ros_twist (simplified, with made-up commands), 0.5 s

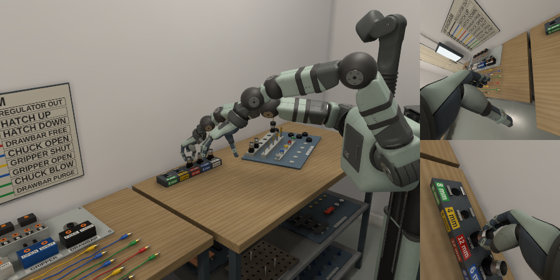R 703 -417 934, -1 0 -100, 91 -41 -1, 16, tips 12 24 105, 20 52 105, 4 55 105, -8 36 47. L 570 72 1155, 0 0 -100, -100 0 0, 81, tips 13 10 103, 18 -89 104, 3 -89 105, -11 -90 102. Base. Camera 594 1081 1579, 1 -94 -35, -100 0 -3

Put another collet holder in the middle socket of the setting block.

right_twist: {linear: {x: -0.001, y: 0.000, z: -0.004}, angular: {x: 0.00, y: 0.00, z: 0.00}}
right_gripper: {position: 0.017}
right_thumb: {thumb_x: -0.002, thumb_y: -0.042, thumb_z: 0.013}
right_index: {index_x: 0.004, index_y: 0.018, index_z: 0.005}
right_middle: {middle_x: -0.002, middle_y: 0.023, middle_z: 0.008}
right_ring: {ring_x: 0.000, ring_y: 0.000, ring_z: 0.000}
left_twist: {linear: {x: 0.000, y: 0.000, z: 0.000}, angular: {x: 0.00, y: 0.00, z: 0.00}}
left_gripper: {position: 0.081}
left_thumb: {thumb_x: 0.000, thumb_y: 0.000, thumb_z: 0.000}
left_index: {index_x: 0.000, index_y: 0.000, index_z: 0.000}
left_middle: {middle_x: 0.000, middle_y: 0.000, middle_z: 0.000}
left_ring: {ring_x: 0.000, ring_y: 0.000, ring_z: 0.000}
cmd_vel: {linear: {x: 0.000, y: 0.000}, angular: {z: 0.000}}
